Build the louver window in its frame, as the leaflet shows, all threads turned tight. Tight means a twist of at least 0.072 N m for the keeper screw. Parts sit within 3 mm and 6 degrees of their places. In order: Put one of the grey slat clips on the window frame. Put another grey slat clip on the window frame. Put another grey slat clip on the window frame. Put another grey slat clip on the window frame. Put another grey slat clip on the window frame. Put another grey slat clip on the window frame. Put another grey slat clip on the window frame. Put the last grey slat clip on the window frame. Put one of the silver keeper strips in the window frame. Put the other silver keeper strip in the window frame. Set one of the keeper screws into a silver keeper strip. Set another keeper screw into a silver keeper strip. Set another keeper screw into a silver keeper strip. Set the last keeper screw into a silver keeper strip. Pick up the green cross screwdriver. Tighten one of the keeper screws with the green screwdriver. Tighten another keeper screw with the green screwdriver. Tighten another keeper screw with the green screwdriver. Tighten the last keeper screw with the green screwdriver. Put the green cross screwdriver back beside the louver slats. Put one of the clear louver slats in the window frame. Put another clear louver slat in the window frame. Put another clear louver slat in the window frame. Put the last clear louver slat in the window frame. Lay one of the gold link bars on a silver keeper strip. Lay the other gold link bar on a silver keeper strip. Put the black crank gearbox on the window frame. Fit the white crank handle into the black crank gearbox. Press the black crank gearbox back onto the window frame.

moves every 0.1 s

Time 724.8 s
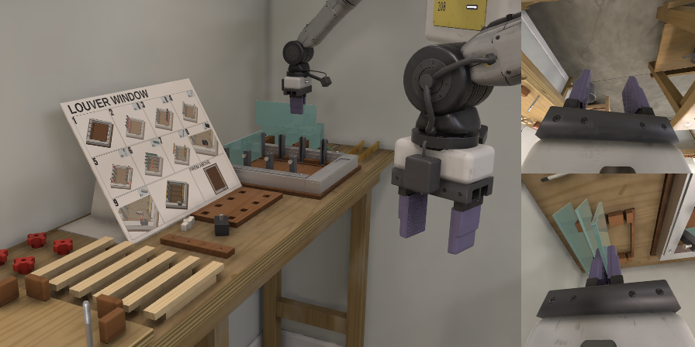C516 R524585703500600500453500412005e570480666 L546567410500600499566500425052e602484363

R496475489499490500500
R494485485499487500500
R493494483500486500500
R493499482500485500500
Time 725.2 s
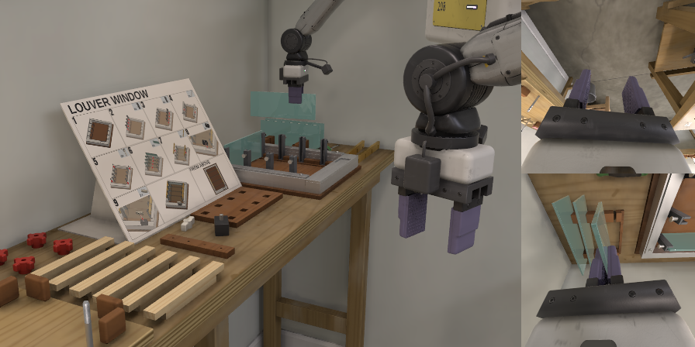C516 R522576697501600500469500405005e569471666 L546567410500600499566500425052e602484363

R493500482500484500500
R492500482500484500500
R492499482500485500500
R493499483499485501500
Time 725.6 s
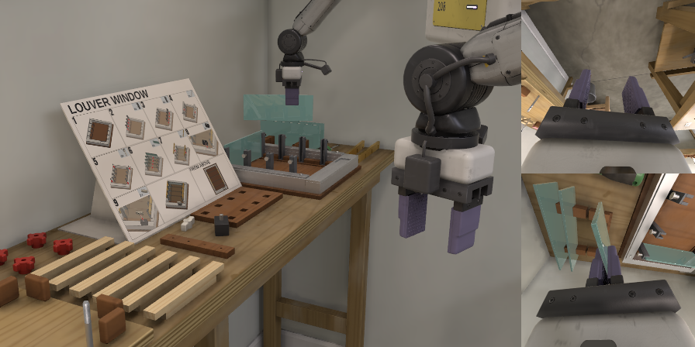C516 R519576691501600500490500401005e569470665 L546567410500600499566499425052e602484363

R493499483499485501500
R493500482500485500500
R492500482500485500500
R493500482500484500500
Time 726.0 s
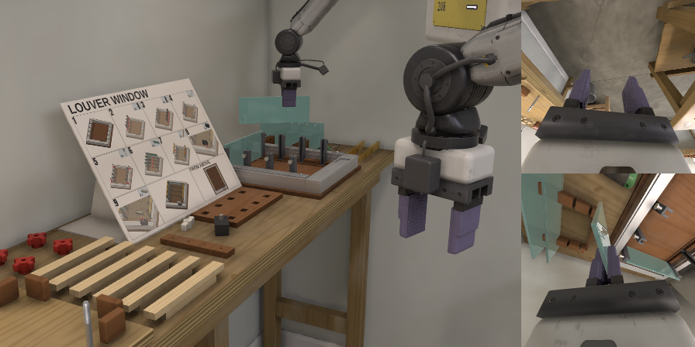C516 R516576682500600500515500401005e569469665 L546567410500600499566499425052e602484363

R493499482500484500500
R493500482500485500500
R493500482500485500500
R493500482500485500500
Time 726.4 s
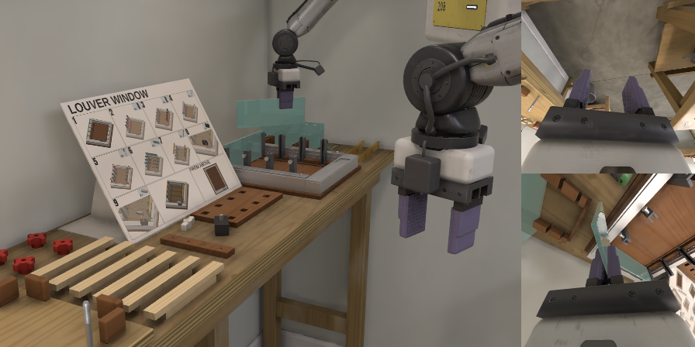C516 R513576674501600500537500407005e568470665 L546567410500600499566499425052e602484363

R492500483500485501500
R492500483500485501500
R492499482500485500500
R493499482500485500500
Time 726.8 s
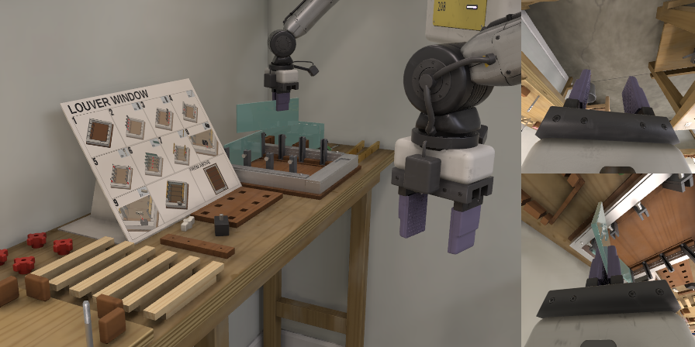C516 R510576667500600501557500418005e568472666 L546567410500600499566499425052e602484363

R493500483499485500500
R494500484499485500500
R494500484500486500500
R494500485500487500500
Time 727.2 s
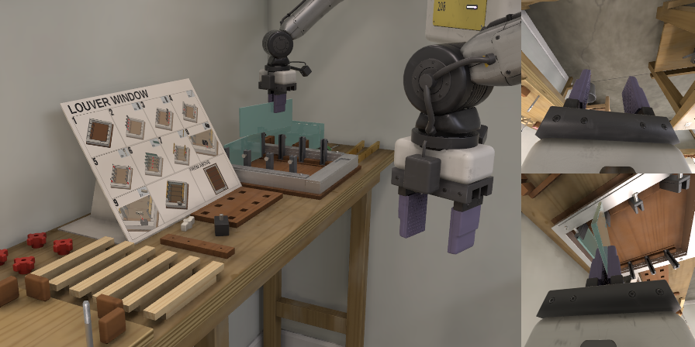C516 R507576660500600500574500433005e569476666 L546567410500600499566500425052e602484363

R494500486500488500500
R495500488500490500500
R495501489500491501500
R496501491500492501500
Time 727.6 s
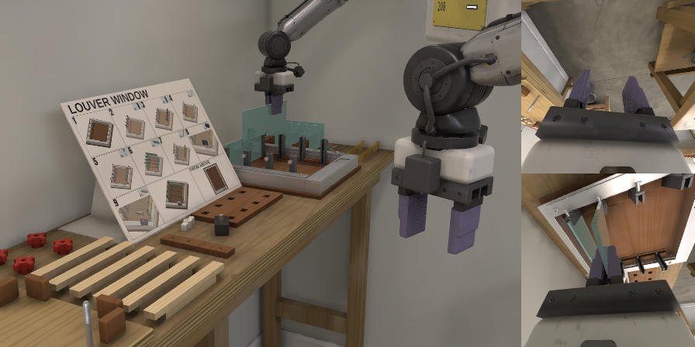C516 R505576654500600500584500445005e569480666 L546567410500600499566499425052e602484363

R497501492500493500500
R498503494500494500500
R498505496500496500500
R499506498
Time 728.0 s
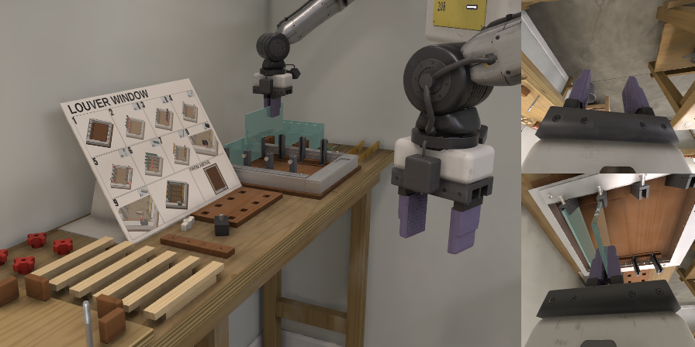C516 R504577652500600501588500453005e569484666 L546567410500600499566500425052e602484363

R499505499
R499503500
hold
hold
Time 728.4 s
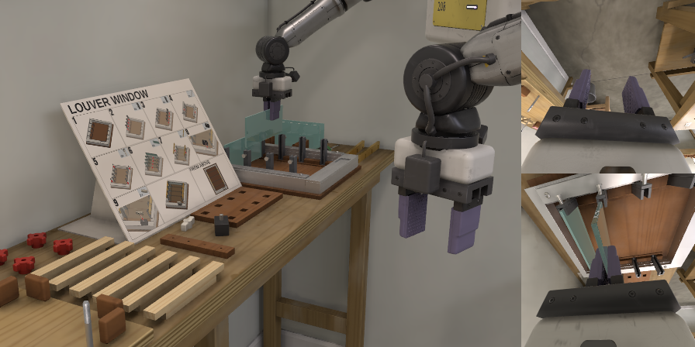C516 R504579651500600501588500453005e569487666 L546567410500600499566500425052e602484363

hold
R500500499
R500501499499499500500
R501502499
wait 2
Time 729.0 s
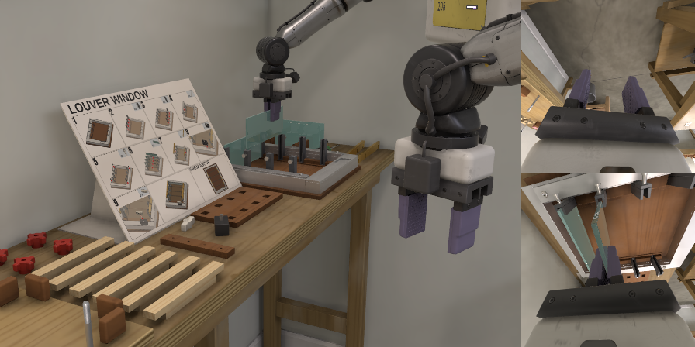C516 R504580651500600500589500454005e570487666 L546567410500600499566500425052e602484363

R500500500
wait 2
R500500501
hold
R500500501
R500501501
R500502501
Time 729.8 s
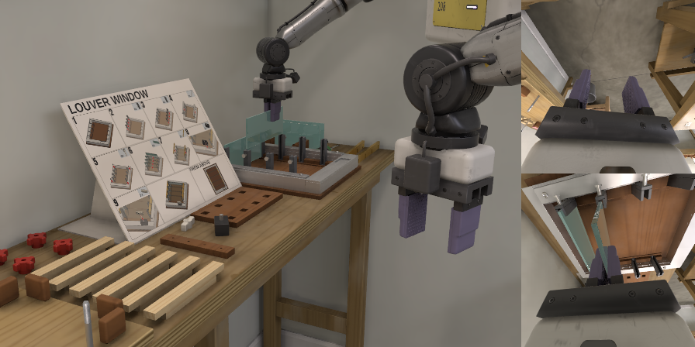C516 R504580651500600500589500454005e570487666 L546567410500600499566500425052e602484363

R501503500
R501503500
R500503500
R499503500
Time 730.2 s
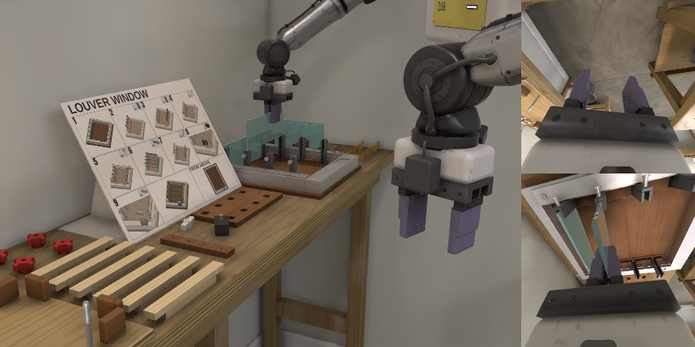C516 R504581651500600500589500454005e570488666 L546567410500600499566500425052e602484363

R499503500
R500502500
R500502500
R500503500
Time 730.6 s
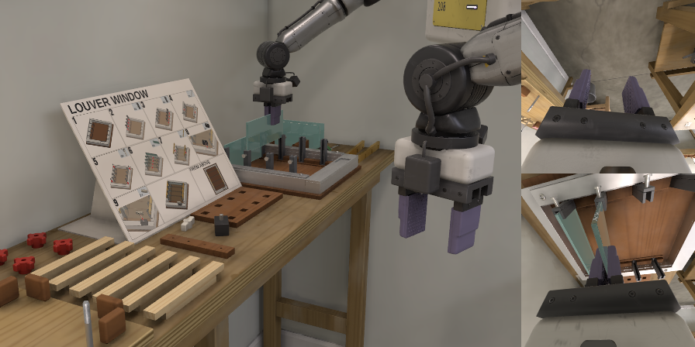C516 R504582652500600500589500454005e570490666 L546567410500600499566500425052e602484363

R500503500
hold
hold
R500500500
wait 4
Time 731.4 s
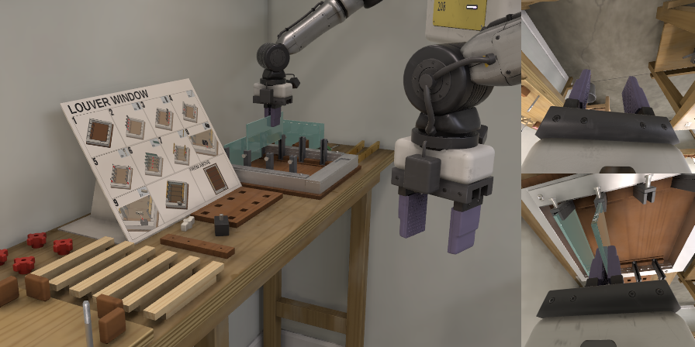C516 R504583652500600500589500454005e570491666 L546567410500600499566500425052e602484363

R499501500
R499503500
R500505500
R500505500
